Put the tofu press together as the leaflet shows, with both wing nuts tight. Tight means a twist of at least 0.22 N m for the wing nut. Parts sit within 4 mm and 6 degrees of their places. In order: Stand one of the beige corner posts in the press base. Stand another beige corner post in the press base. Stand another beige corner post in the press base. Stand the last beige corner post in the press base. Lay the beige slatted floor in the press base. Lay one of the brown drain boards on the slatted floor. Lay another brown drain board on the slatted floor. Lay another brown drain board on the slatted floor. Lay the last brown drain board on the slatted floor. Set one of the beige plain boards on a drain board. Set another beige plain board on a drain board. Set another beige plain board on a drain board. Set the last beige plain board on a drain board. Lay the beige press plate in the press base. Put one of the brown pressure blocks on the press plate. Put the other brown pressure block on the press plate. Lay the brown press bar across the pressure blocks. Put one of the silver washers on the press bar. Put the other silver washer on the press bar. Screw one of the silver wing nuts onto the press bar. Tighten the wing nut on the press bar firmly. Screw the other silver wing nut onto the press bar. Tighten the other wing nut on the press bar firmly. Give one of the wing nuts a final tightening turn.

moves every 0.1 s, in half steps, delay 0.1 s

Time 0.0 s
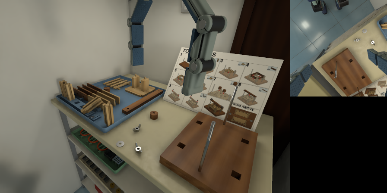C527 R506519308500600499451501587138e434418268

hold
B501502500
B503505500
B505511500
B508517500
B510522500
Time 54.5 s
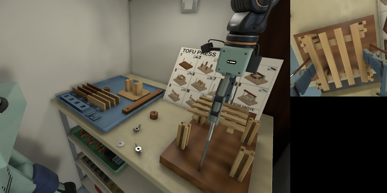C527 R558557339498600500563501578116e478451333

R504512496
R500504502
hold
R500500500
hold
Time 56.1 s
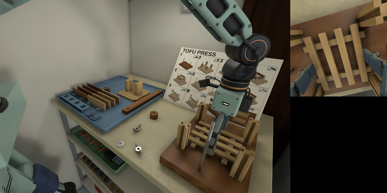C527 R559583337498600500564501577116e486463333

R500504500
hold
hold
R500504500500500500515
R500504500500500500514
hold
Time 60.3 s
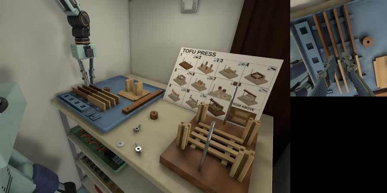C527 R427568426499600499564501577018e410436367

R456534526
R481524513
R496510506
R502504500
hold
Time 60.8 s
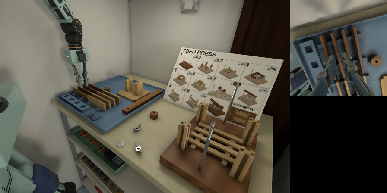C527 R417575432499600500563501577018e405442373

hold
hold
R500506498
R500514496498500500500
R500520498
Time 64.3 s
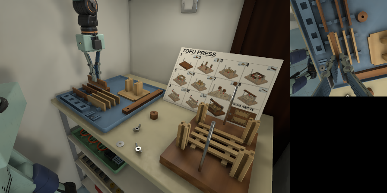C527 R447556407499600499563501577007e417426351

R578492434
R576490434
R578490436
R580492434
R580490434
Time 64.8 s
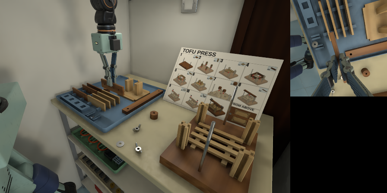C527 R469554388499600499563501577007e424423343

R580490432
R582490431
R582490431
R580490430
R576492432
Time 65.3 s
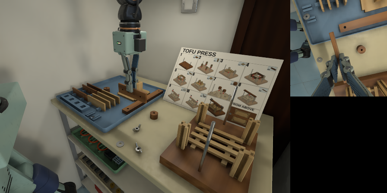C527 R492551369499600499563501577007e433423338

R576492430
R578492428498502498500
R578492432
R580492436
R580494434
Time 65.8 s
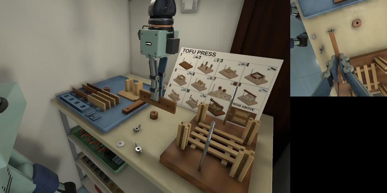C527 R513549350499600499564502577007e443425335

R582494433
R582494435
R582496435
R580500432
R574506436
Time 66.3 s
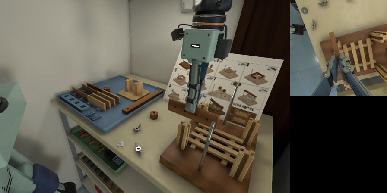C527 R536547332499600499564502577007e458432332

R557516451
R536526468
R517520487
R504510496
hold
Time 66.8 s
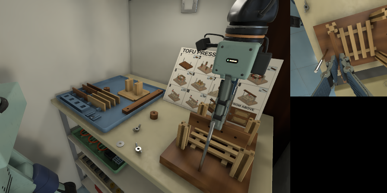C527 R547552322499600499564502577007e469440328

hold
hold
R500504502
R498508502
R500510502
R500508500
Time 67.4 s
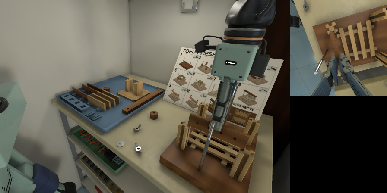C527 R547553322499600498564502577007e469440328

R502508500
R500514500
R500530500
R502546502
R504558500
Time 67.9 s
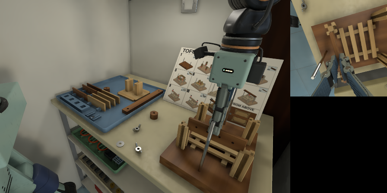C527 R547557322499600499564502577007e471442329

R502564500
R502560500502500498500
R502548500
R500530500
R500516500
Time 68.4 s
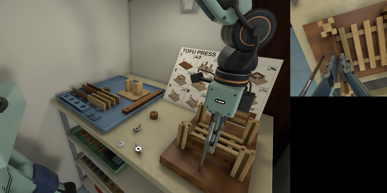C527 R547573322499600499564501577007e477449329

hold
hold
R502502500500500500514
R502502500500500500513
R500502500
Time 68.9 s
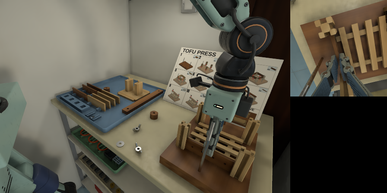C527 R547575322500600499564501577008e478450329

hold
hold
hold
R498472500
R494440504
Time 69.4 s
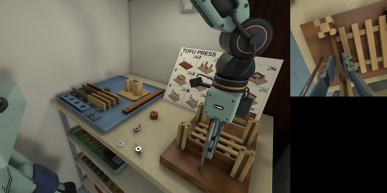C527 R547574322500600499564501577020e478450329

R481418513500500500503
R467412522500500500503
R450424539500500502503
R435444552498500502496
R424466560
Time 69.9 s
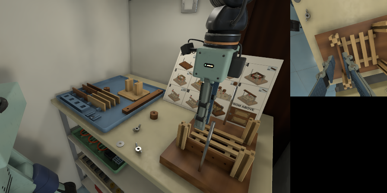C527 R538553329500600500564500577023e465437330

R418480563
R414494565
R416502565
R416506565
R418508565502500502500
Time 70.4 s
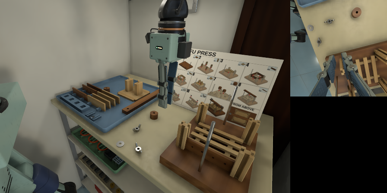C527 R515550347500600499564501577019e447427334

R416508565
R414508565
R414510563
R416514563
R418514565
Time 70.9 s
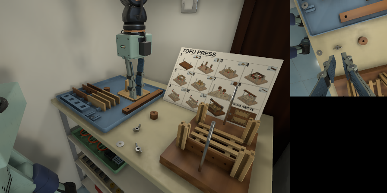C527 R492553364500600499564501577019e435423336

R418512567
R416508567
R416508565
R416508565
R418510563
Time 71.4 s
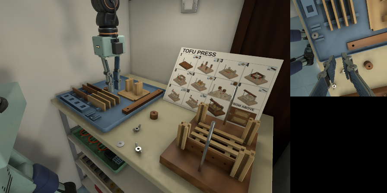C527 R469556383500600499564501577019e426422340

R416510563
R416512563
R414512563502498502500
R414512563
R416512565
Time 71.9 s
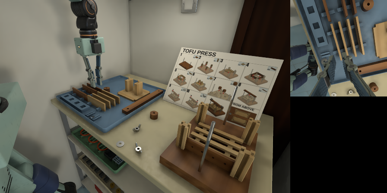C527 R445559401500600499563501577019e418424347

R416512565
R418516565
R418522565
R420532564
R425542558
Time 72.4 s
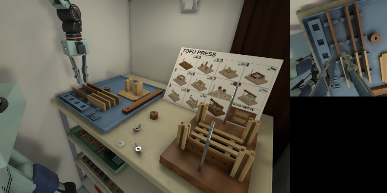C527 R422564419499600499563501577019e409430358

R448548539
R471546522
R489532509
R500514502
R502504498
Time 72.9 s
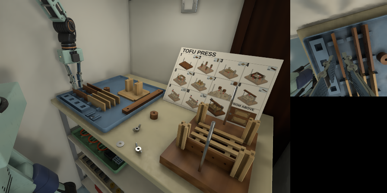C527 R412575427499600499563501577019e403439369

hold
hold
hold
R502508498
R504516496
R504522498
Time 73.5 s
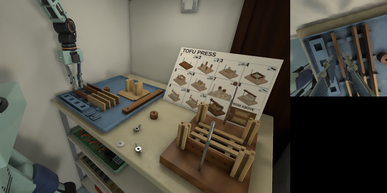C527 R412575426499600500563501577019e404439370

R502522500
R500520502
R500516502
R500508500
hold
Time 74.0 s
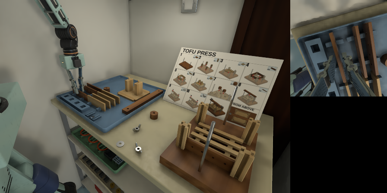C527 R413581426499600500563501577019e404442373

hold
R500500500500500500481
hold
hold
hold
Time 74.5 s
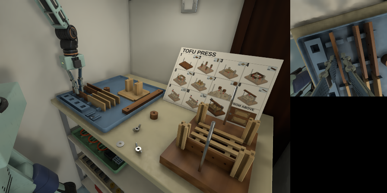C527 R413581426499600500563501577008e404442373

hold
hold
R500498500
R500484500
R500466500
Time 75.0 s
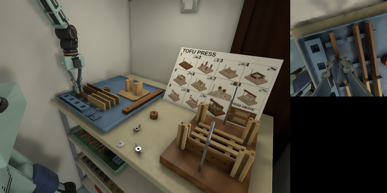C527 R413581426499600500563501577007e404442373

R500446500
R500436500
R500456500
R500486500
hold
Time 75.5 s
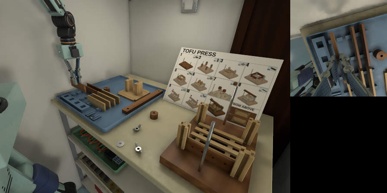C527 R413568426499600500563501577007e404435366

hold
R514478493
R533456484
R560452471
R582460461
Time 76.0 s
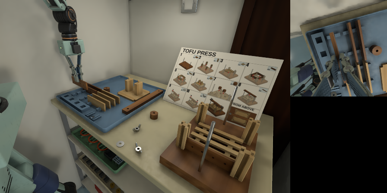C527 R418562424499600500563500577007e405433362

R591470455
R595478451
R597484453
R599488454
R599490454
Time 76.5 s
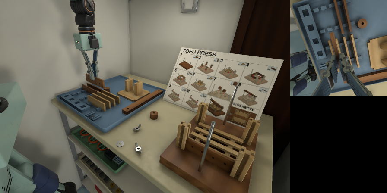C527 R444556411499600500563501577007e416426352

R597492455
R597492457
R597492457500502498500
R599492456
R599492456
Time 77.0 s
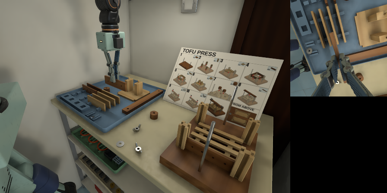C527 R471553399499600500564501577007e426426348

R599492454
R601494454
R599492454
R599490456500500498500
R595490455
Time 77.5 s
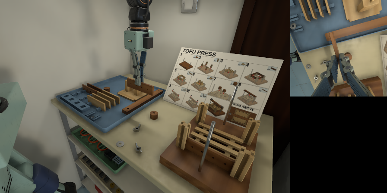C527 R498551386499600500564501577007e438428347

R597490455
R597494457
R597496455500500498500
R595494455
R597492455
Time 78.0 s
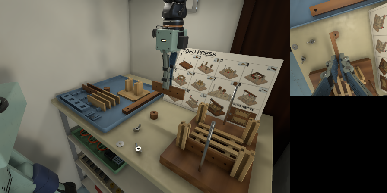C527 R525549374499600500564500577007e452435345

R597492455
R597494453
R597494453
R599494456
R599500456
